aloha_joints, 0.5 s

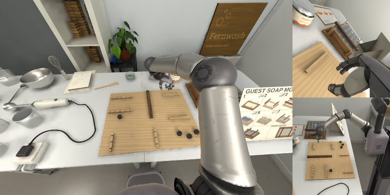R joints 128 8 29 72 117 85 -53, 567 -173 137, 0 0 -100, -3 -100 0, 34, tips 13 16 105, 20 62 106, 5 63 105, -8 34 55. Torso joints 843. Base. Head -6 49. Camera 129 -10 563, 66 -6 -75, -10 -100 0
[2.234, 0.148, 0.505, 1.262, 2.048, 1.489, -0.918, 0.42, 0.013, 0.016, 0.105, 0.020, 0.062, 0.106, 0.005, 0.063, 0.105, -0.008, 0.034, 0.055, 0.843, 0.000, 0.000, 0.000, -0.098, 0.850]

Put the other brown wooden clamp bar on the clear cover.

[2.168, -0.032, 0.609, 1.237, 2.111, 1.533, -0.761, 0.43, 0.012, 0.016, 0.105, 0.020, 0.062, 0.106, 0.005, 0.063, 0.105, -0.008, 0.034, 0.054, 0.843, 0.000, 0.000, 0.000, -0.098, 0.849]
